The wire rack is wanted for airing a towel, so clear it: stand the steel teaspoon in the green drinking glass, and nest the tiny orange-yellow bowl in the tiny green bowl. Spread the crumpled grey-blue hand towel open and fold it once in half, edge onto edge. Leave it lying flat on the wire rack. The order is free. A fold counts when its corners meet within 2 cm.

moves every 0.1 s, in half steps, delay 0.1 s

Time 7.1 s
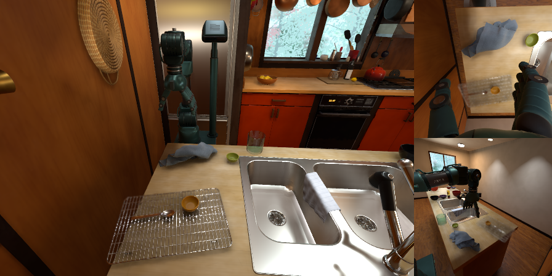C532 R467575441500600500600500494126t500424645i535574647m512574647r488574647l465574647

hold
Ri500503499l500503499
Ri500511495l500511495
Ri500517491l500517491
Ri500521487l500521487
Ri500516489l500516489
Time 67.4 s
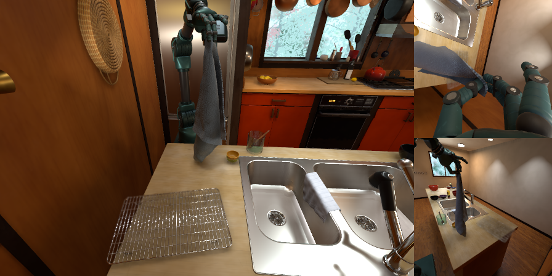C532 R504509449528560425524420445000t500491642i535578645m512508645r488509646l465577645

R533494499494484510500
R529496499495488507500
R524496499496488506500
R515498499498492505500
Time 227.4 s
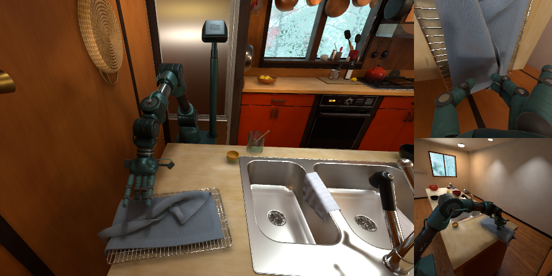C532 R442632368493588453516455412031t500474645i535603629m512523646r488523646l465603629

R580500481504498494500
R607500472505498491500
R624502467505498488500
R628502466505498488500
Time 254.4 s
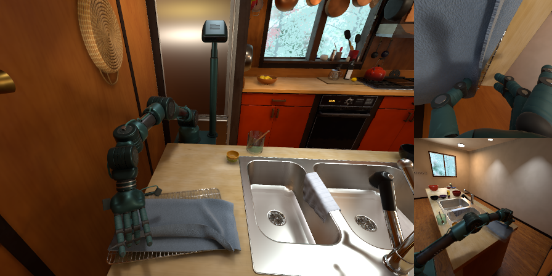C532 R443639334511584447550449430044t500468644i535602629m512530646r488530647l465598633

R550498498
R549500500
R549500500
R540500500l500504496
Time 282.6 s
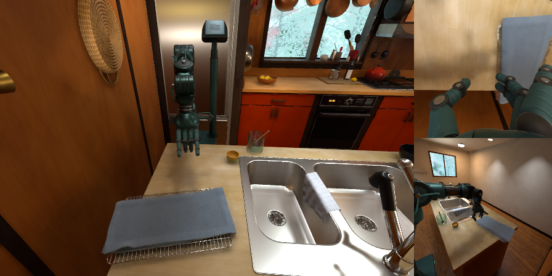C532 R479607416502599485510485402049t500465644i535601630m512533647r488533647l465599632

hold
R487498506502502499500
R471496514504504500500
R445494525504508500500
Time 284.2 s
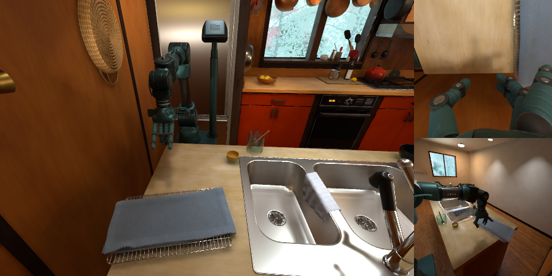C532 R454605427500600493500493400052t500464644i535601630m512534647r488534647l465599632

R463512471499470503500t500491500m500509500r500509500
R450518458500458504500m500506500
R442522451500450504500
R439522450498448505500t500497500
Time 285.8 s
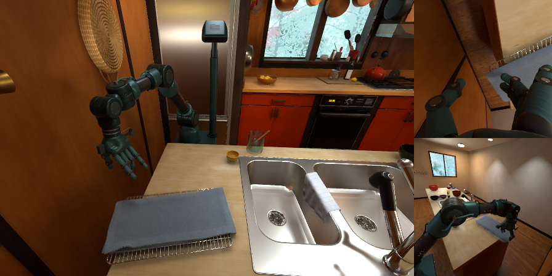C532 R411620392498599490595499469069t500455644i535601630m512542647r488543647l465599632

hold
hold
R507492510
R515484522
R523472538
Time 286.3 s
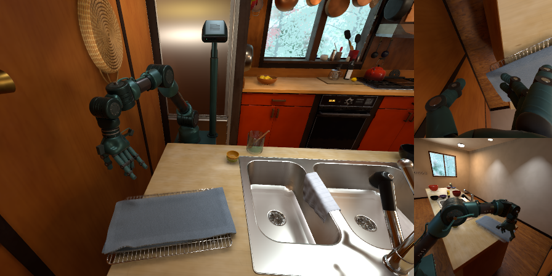C532 R412619393497599490595499469069t500455644i535601630m512542647r488543647l465599632

R532466551
R539458561
R541458565
R539458565
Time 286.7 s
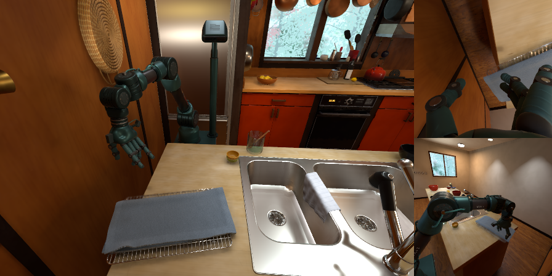C532 R419611404497599489595499469069t500455644i535601630m512542647r488543647l465599632

R536460560
R529468546
R519482529
R509492513
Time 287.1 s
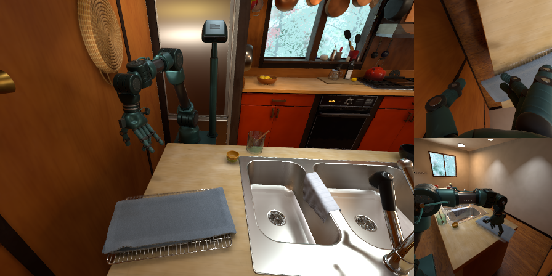C532 R426604415497599489595499469069t500455644i535601630m512542647r488543647l465599632

hold
hold
hold
hold
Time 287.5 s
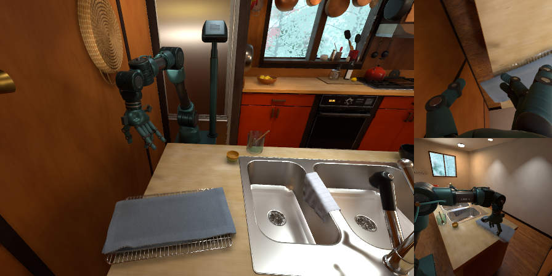C532 R426603416497599490595499469069t500455644i535601630m512542647r488543647l465599632

hold
hold
hold
hold
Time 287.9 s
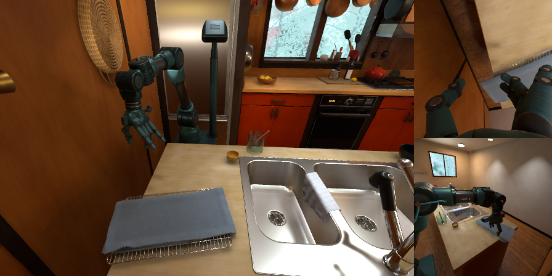C532 R426603416497599490595499469069t500455644i535601630m512542647r488543647l465599632

hold
hold
hold
hold
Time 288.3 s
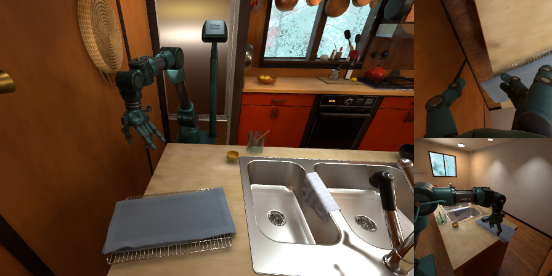C532 R426603416497599490595499469069t500455644i535601630m512542647r488543647l465599632

done
